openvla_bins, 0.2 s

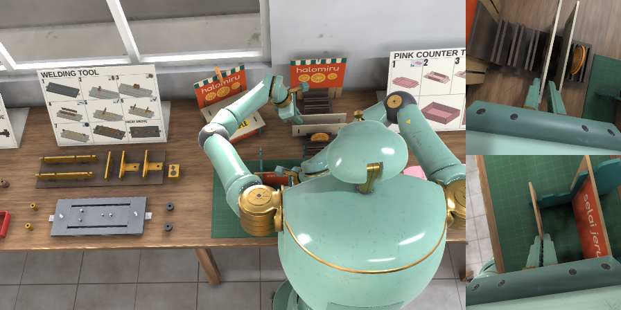R 172 142 1592, -34 47 81, 1 -86 50, 3. L 234 -131 1727, 51 44 74, -1 86 -51, 15. Base. Camera 1507, -10 -51 -86

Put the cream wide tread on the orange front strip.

128 128 128 128 128 128 0 128 128 128 128 128 128 34 128 128 128
